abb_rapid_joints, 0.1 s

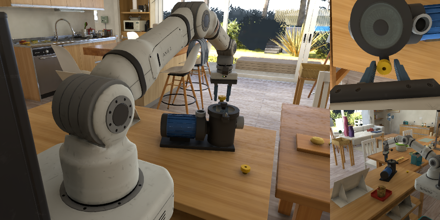R joints 4 63 49 0 67 154, 790 -51 189, 1 0 -100, -37 93 0, 42. Torso joints 585. Base. Camera -240 -296 528, 83 43 -36, 46 -89 1
MoveAbsJ [4.1,63.4,49.4,0.1,66.9,154.3], vmax, fine, tool0;
g_MoveTo 42.3;
Set_torso [585.1];
Set_base [0.0,0.0,0.0];

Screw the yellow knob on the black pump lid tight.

MoveAbsJ [4.1,63.6,48.9,0.3,67.3,125.9], vmax, fine, tool0;
Set_base [0.2,0.0,0.0];
